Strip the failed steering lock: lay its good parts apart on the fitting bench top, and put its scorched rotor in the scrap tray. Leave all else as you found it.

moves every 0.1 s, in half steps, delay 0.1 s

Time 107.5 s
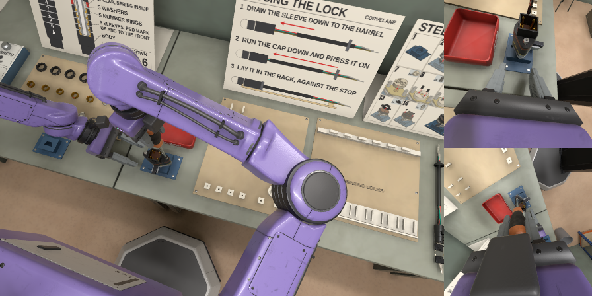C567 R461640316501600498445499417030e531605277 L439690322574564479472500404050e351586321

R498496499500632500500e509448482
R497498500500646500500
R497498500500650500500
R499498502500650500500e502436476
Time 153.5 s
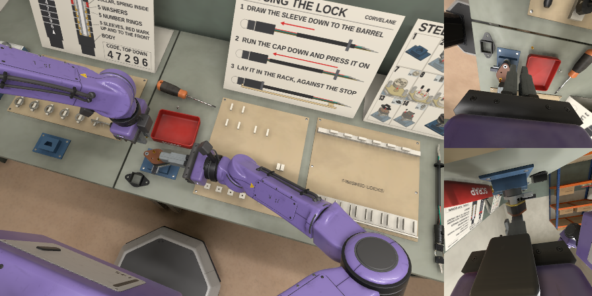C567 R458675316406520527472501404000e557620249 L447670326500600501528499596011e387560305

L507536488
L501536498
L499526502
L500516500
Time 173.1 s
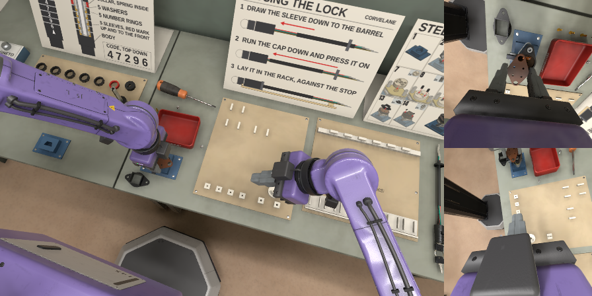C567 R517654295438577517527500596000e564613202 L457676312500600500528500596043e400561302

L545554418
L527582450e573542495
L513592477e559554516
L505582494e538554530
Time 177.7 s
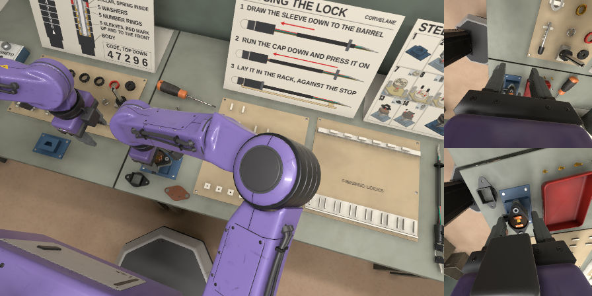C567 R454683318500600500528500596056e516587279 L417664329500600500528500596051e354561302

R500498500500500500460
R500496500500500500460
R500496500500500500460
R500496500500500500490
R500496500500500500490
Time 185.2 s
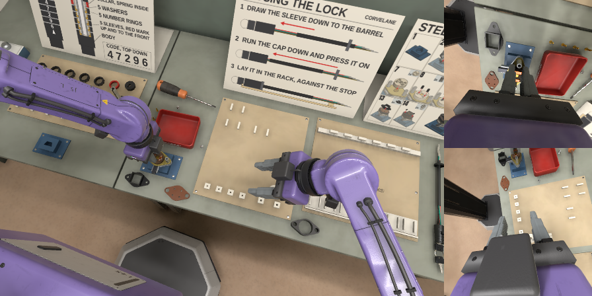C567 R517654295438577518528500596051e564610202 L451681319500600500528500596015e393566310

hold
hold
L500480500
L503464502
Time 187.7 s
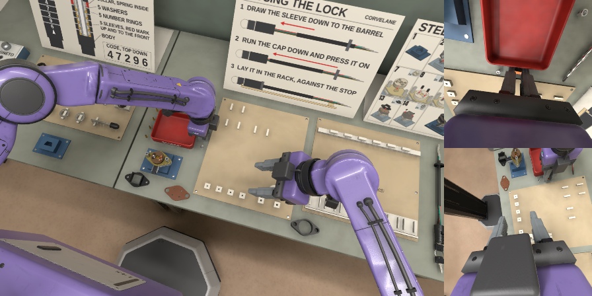C567 R517654295438577518528500596051e564610202 L485695340500600500528500596020e418596316

L500494500
L500466500
L497436498
L478422485
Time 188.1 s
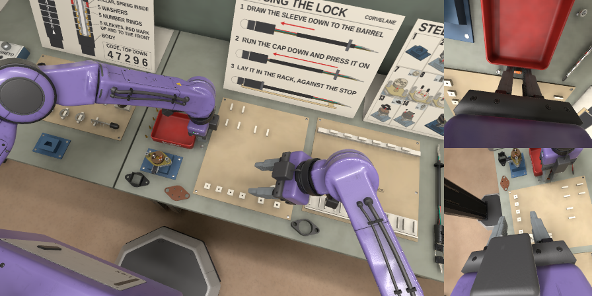C567 R517654295438577518528500596051e564610202 L485694340500600500528500596023e417595316

L454424471
L432436456e434418493
L419448448498500499491
L411460442
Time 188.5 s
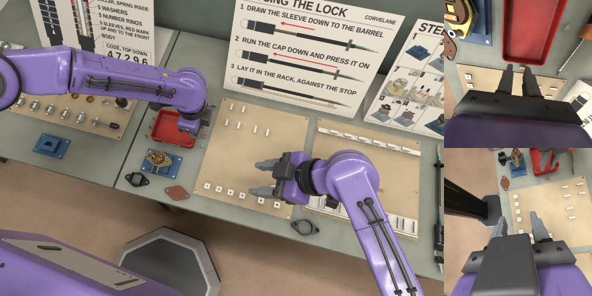C567 R517654295438577518528500596051e564610202 L479681336500600501528499596023e410582315

L406470441
L403480438
L406490441
L421504448
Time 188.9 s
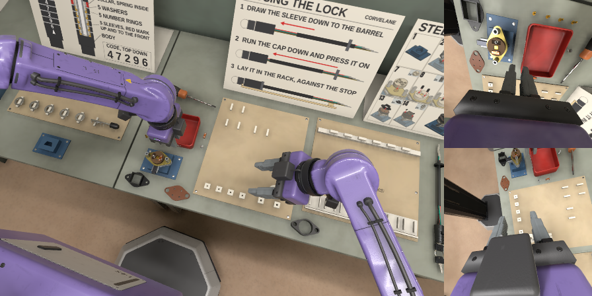C567 R517654295438577518528500596051e564610202 L463675327501600501528499596014e397569312

L440518460
L463528476
L483530489
L494528498
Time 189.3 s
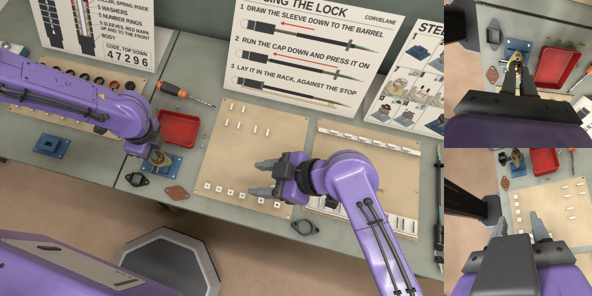C567 R517654294438577518528500596051e564610202 L452677319501600500528500596014e391564309

L500522500
L500514500
hold
hold
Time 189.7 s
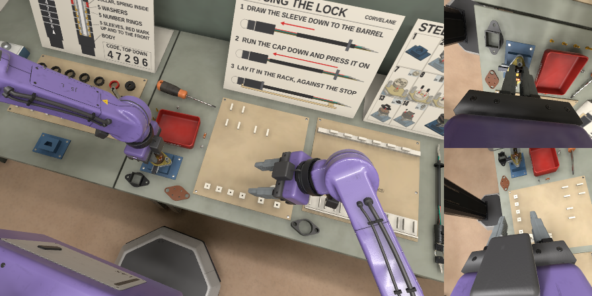C567 R517654295438577518528500596051e564610202 L451681319500600500528500596014e393566310

hold
L500502500500500500492
hold
hold
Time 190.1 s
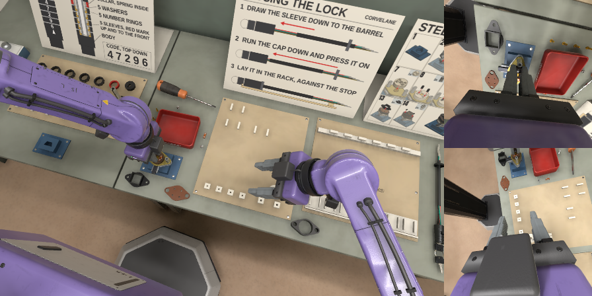C567 R517654295438577518528500596051e564610202 L451681319500600500528500596005e393566310

L500502500
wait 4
L500490500
L500480500
L500468500
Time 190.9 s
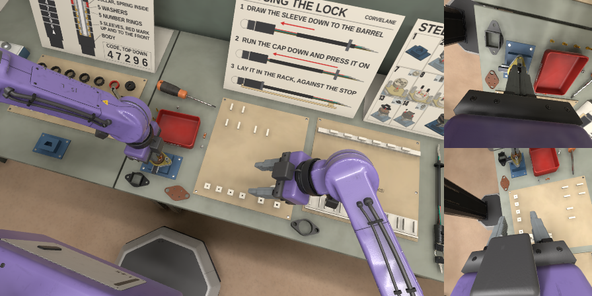C567 R517654295438577518528500596051e564610202 L451681319500600500528500596005e393566310

L500466500
L500474500
hold
hold
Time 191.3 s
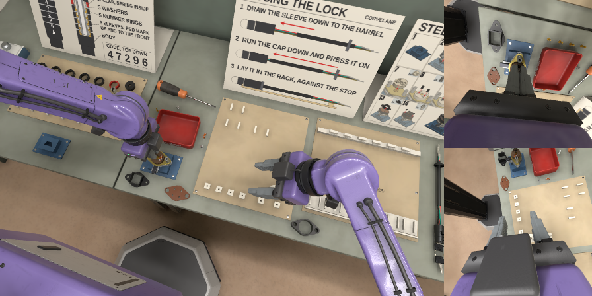C567 R517654295438577518528500596051e564610202 L451676319501600500528500596005e390564308

hold
L519496518
L539494534
L568496556
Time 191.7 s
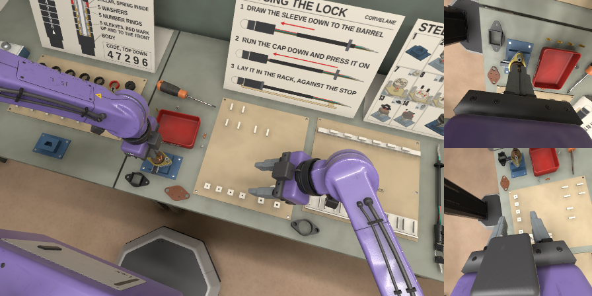C567 R517654295438577518528500596051e564610202 L452675319501600500528500596005e390564309

L588500570
L599508581
L602516584
L602524584
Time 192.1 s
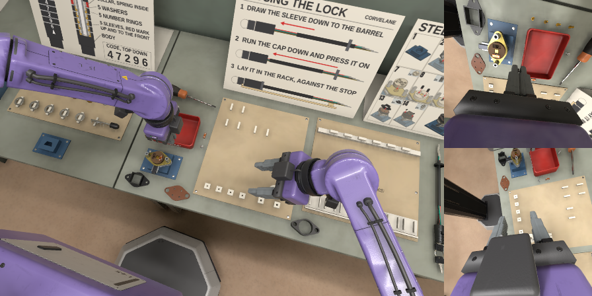C567 R517654295438577518528500596051e564610202 L465675330500600500528500596005e399571313

L599530581
L584544567
L563558550503500500500
L536566529e539576506
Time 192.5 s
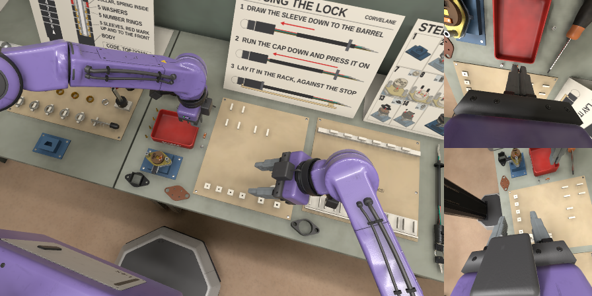C567 R517654295438577518528500596051e564610202 L482680344500600499529501596005e413587316

L516568515
L503558505
L500546503
L500526500
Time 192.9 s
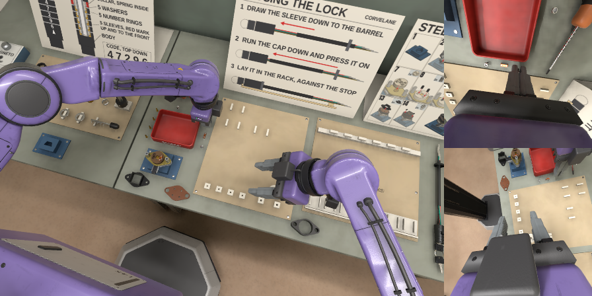C567 R517654295438577518528500596051e564610202 L487691348499600500528500596005e419599317

hold
hold
hold
hold
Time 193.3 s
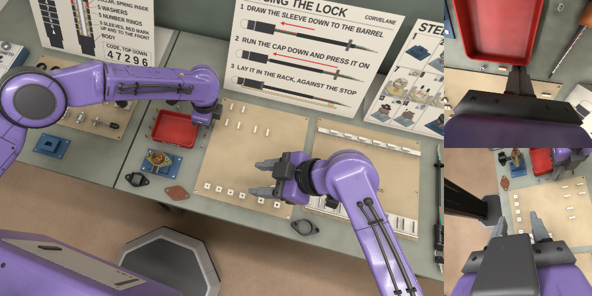C567 R517654295438577518528500596051e564610202 L487694348500600500529500596005e419601317

L500500500500500500508
hold
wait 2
L498496499
L500472500
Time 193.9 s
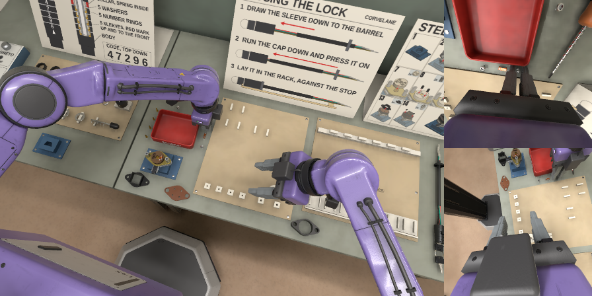C567 R517654295438577518528500596051e564610202 L487694348500600500529500596013e419601317

L497444498
L479428481
L457428458
L435440438
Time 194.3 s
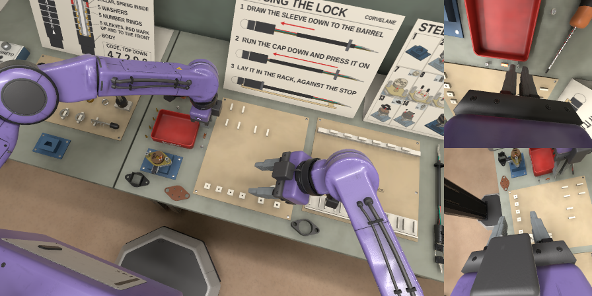C567 R517654295438577518528500596051e564610202 L486687347500600501528499596013e417595316

L422452425499500502512e432406489
L417462418
L414468416
L414476416
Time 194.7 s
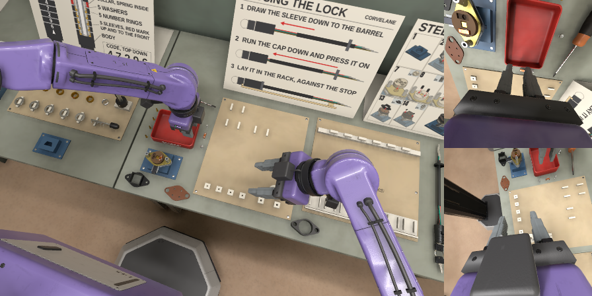C567 R517654295438577518528500596051e564610202 L474678336500600501528499596025e406578314

L414484416
L426500426
L442516444
L465526467
